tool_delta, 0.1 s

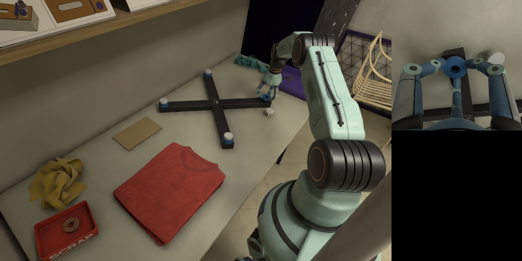R 405 703 991, 0 100 0, -57 0 -82, 42, tips 0 -33 146, 24 14 145, -23 14 145. Base. Camera 761, 2 70 71, 100 -4 0

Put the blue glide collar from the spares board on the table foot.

R500500508500500500485t500511497i488493495m513493495 B500500500
